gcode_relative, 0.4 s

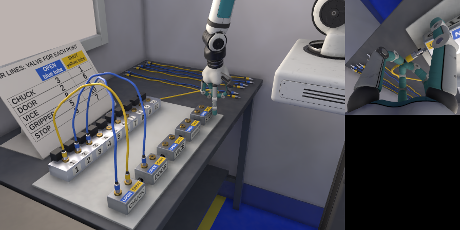R 431 -158 925, 0 -24 -97, 100 0 1, 4, tips 0 -9 133, 89 -29 145, 6 7 133, -6 9 134, -89 -29 145. Base. Camera 54 900 1442, 42 -77 -47, -88 -47 -1

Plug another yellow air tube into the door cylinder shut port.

G91 G1 X-0.4 Y3.6 Z-18.6 A-0.6 B-0.3 C-1.1 S0.0
M100 (thumb) 0.0 -1.3 1.2
M100 (index) 4.0 -1.1 -2.3
M100 (middle) 1.0 0.9 0.2
M100 (ring) -0.1 1.1 1.0
M100 (little) -5.1 -1.8 -2.3
